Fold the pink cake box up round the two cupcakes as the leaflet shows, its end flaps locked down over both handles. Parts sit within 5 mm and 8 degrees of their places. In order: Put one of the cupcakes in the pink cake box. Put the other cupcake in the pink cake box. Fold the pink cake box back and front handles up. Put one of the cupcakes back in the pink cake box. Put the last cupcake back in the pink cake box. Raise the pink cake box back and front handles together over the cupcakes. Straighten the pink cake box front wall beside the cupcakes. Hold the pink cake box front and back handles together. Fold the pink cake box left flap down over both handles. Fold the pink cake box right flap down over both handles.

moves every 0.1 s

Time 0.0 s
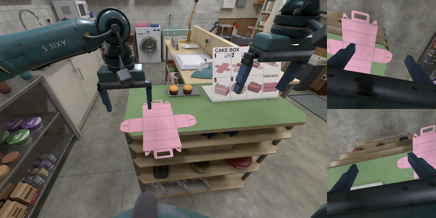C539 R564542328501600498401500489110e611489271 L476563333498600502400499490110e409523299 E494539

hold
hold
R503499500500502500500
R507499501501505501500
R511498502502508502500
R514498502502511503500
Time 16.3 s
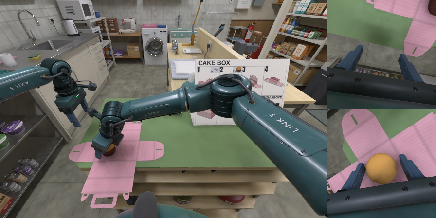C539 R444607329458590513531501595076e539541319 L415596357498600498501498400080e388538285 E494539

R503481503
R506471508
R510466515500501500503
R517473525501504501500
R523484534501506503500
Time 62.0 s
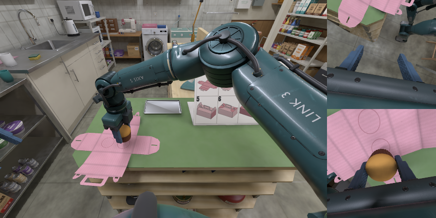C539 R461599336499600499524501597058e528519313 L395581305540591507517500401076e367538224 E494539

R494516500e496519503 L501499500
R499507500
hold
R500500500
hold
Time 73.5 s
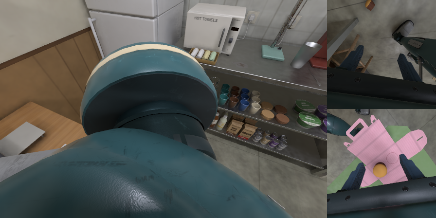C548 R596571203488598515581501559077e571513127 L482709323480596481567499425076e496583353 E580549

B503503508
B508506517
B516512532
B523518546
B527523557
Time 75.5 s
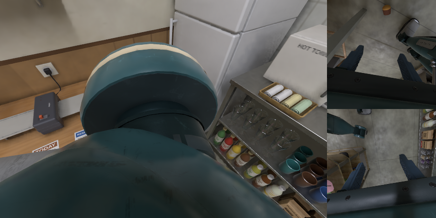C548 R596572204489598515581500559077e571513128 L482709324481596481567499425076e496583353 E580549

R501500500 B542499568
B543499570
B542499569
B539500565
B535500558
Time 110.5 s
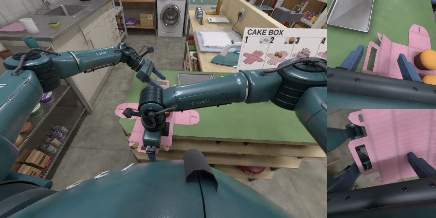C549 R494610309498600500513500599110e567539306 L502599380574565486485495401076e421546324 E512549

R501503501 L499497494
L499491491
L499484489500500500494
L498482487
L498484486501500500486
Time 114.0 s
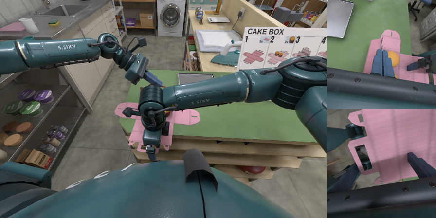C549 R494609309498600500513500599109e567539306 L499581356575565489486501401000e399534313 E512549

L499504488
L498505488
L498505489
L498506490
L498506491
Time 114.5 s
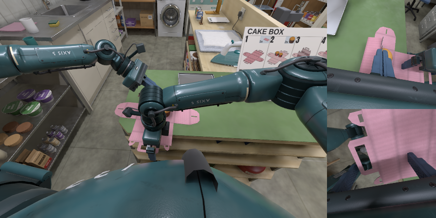C549 R494609309498600500513500599109e567539306 L498583350575565489486500401000e396534311 E512549

L499506492
L499506493
L499505494
L500504496
hold
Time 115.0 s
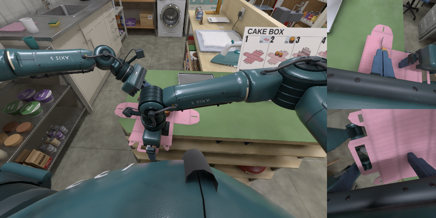C549 R494609309498600501513500599109e568539306 L498586346575565489486500401000e394535309 E512549

L500502500
hold
hold
R501499500499500502500
R501495500500500505500
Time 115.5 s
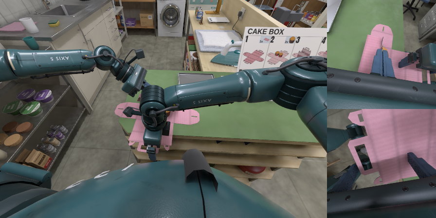C549 R494608309496600500513500599110e568539305 L498586346575565489485500401000e394535309 E512549

R501491500502500510500 L500500501500500500500
R502488500503500515500 L500500500
R503488500504500518500
R503488500504499518500
R502489500505499518500
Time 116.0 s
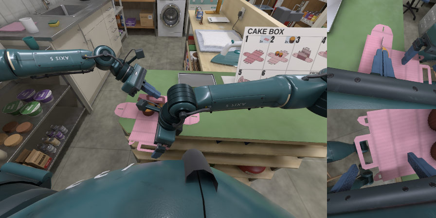C549 R495602309467594507513497599110e585541301 L498586346575565489485500401000e394535309 E512549

R501492500505499518500
R501494499503499519500
R501495500502499519500
R501497503502499518500
R500498505502499517500
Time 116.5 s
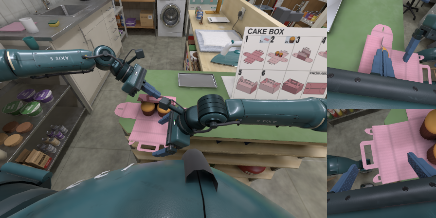C549 R496599309437577511512495599110e603549291 L498586346575565489485500401000e394535309 E512549

R500500504502500510500
hold
R500500500
R500500500499500500500
hold
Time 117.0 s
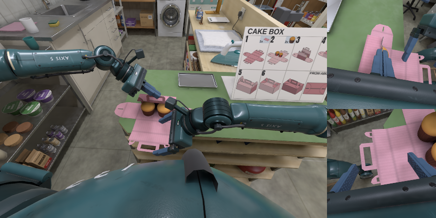C549 R496599310432573512513495599110e606552288 L498586346575565489485500401000e394535309 E512549

hold
R500504499502500501500
R500507499505500501500
R500508500506500500500
R499505502506500500500
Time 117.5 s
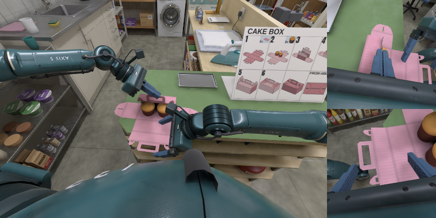C549 R496602310432571517513488599110e606555286 L498586346575565489485500401000e394535309 E512549

R500502503505500500500
R501498504505500500500
R501493505e500493502
R500489505
R500488505
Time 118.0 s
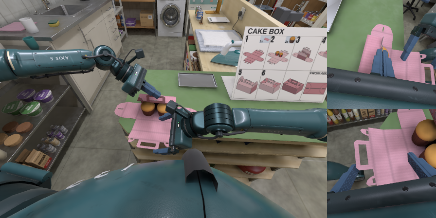C549 R496598312432570521512483598110e607553287 L498586346575565489485500401000e394535309 E512549

R501487506
R501487508
R501487509
R501487510
R501487510
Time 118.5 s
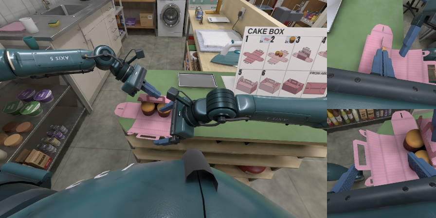C549 R497591316432570521513483598110e607548288 L498586346575565489485500401000e394535309 E512549

R501492506
hold
hold
hold
R500501504507499502500
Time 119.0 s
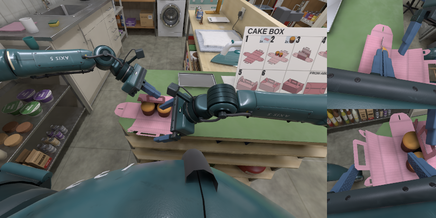C549 R497590318431569522512482598110e607547288 L498586346575565489485500401000e394535309 E512549

R501501508514499503500
R501499508517499503500
R501497506517498502500
R501496506515498502500
R500497506513499502500e504508494
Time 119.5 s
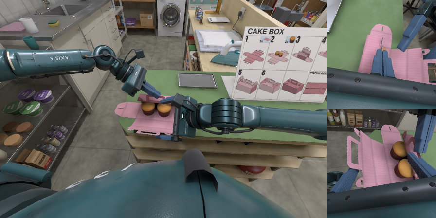C549 R498589321428557539511454588110e610553284 L498586346575565489485500401000e394535309 E512549

R500497507511499501500e501506496
R501496508508500499500e500503499
R501494510
R501492512501500500500
R501490513
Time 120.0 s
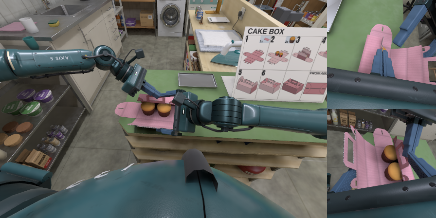C549 R498586326428553544510446583110e610553284 L498586346575565489485500401000e394535309 E512549

R501490512
R500494507
hold
hold
R502495506
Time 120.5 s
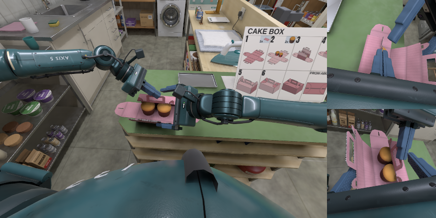C549 R498583329427553543510446584110e609550285 L498586346575565489485500401000e394535309 E512549

R503491512
R503490515
R502492515
R503494514
R502496513
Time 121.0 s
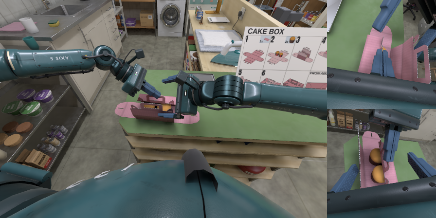C549 R500579337427553544511446584110e609544287 L498586346575565489485500401000e394535309 E512549

R502498512498500500500e497488504
R501500510497500500500e497488504
R501500506498500500500
R500501502
hold
hold
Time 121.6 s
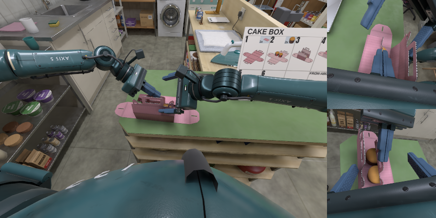C549 R500579340427555542510449585110e608541288 L498586346575565489485500401000e394535309 E512549

hold
R501504504493500501500 L500500501
R501509507486500502485 L500500502
R501509508484500502500
R501509505483500502476 L500501502
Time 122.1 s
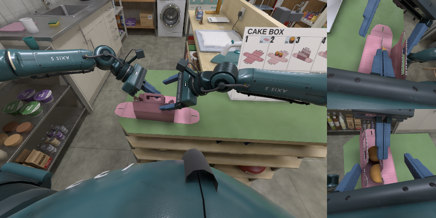C549 R501582343426560530512467594091e606539290 L498586347575565489485500401000e394535309 E512549

R500508503482500503500
R500509503482500503479
R500509503482500502500 L500500500
R500508502483500502500
R500505501490500501500
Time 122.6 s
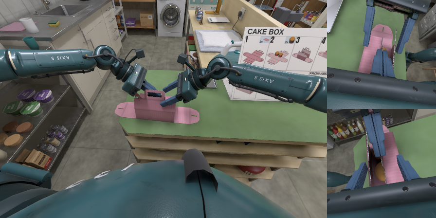C549 R501586345423563510512500599066e601545293 L498586347575565489485500401000e395535309 E512549

hold
R500501500500500500500
hold
hold
hold
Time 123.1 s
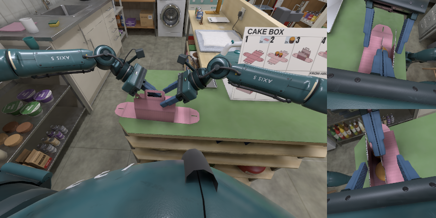C549 R501587344423563509512501599066e600546293 L498586347575565489485500401000e394535309 E512549

R500503501500500500484 L500501502500499500514
R500505501500500500469 L501500503500499500512
R500506500 L500500504
R500506500501500500474 L499498504
R500507500 L498496504
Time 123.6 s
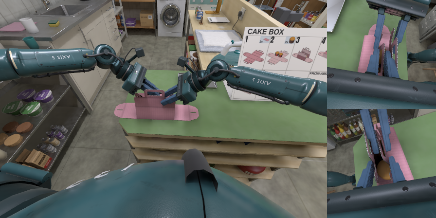C549 R501589344423563509512500599029e600547293 L498586349575565490486500401012e395535309 E512549

R500507500500500500490 L495493504
R500507500500500499493 L490490504
R500507500500500499490 L484487504
R500507499 L478486504
R501507499499500500493 L473487504500500501500
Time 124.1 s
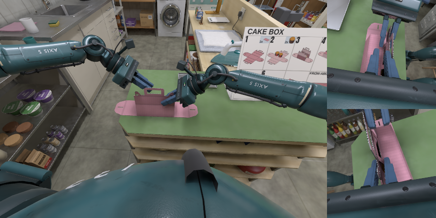C549 R501592344423563509512500599010e600549293 L489579351575565490486500401012e391534306 E512549

R500504500500500500486 L471497502501501507500e490491489
L469506501502500514500
L467512500502500518500
L468513501502500518500
L461516502501500519500
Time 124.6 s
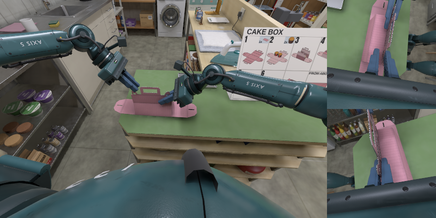C549 R497590345421561509511499599003e598549294 L476581351558581493486501401012e387529303 E512549

L454521503501500521500
L450525503501500523500
R518513502497501495500 L446529505501500525500
R499503502499500499500 L499502503499500499500
R503510502
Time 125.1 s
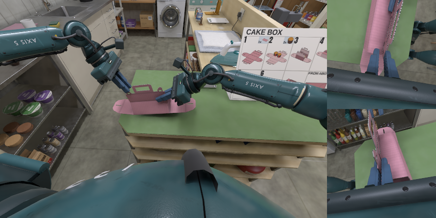C549 R496589345419558510511498599003e598550294 L470582352550587495488501401012e387528301 E512549

hold
hold
hold
hold
R500499501500500500500 L501494499
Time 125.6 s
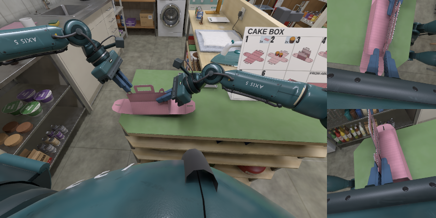C549 R496589344420559510511498599003e598550293 L470581351548587494486501401012e387528301 E512549

R500500501 L501485499
R502503500500501501500 L502478499e500491499
R503508500500501501500 L504474498500500499506e501488499
R506512500499501500500 L509474495500500495500
R509513501499501501500 L515478491499501491510
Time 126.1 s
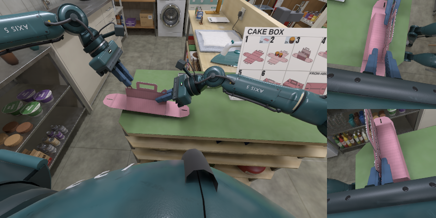C549 R495588344415551509509498600004e599554292 L473572350551586495487502401021e387525301 E512549

R509513501499502501500 L522483487497501488500
R508513502499503501500 L528489483496501486509
R506511503499503501500 L530494480496502485500
R503508504499503502500 L531497480496502485506
R500506504499503501500 L529500482496501487500
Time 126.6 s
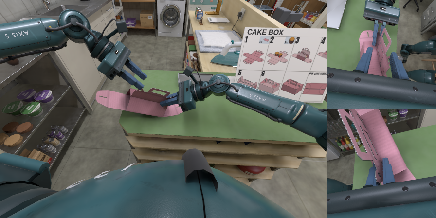C549 R499592344411545509509497600009e601561288 L487567342569572492486502401039e387528301 E512549

R498506503498503500500 L525503485496501490500
R497506502498503500500 L516505491
R496505501 L509506495
hold
hold
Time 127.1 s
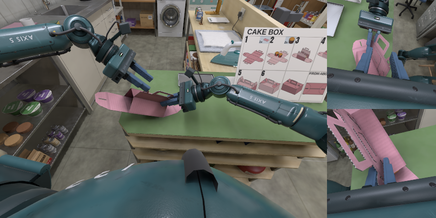C549 R499593344411544511510495599011e602563287 L491566340573568490485501401039e387529302 E512549

hold
L502507499
L500507501
L496508503
L492509506
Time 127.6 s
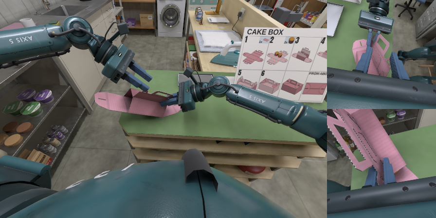C549 R499593345411545512511495599010e601562288 L490567340574566489485501401040e387530301 E512549

L488510509500500500500
L486513511
L485515512
L485517512
L487519511
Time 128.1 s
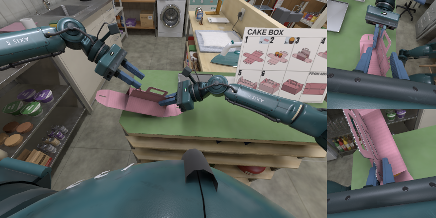C549 R498592345412546512511495599007e601561289 L483568346575565489485501401040e385532299 E512549

L489521510e500502500
L494519506e500499500
Le501499501
hold
hold
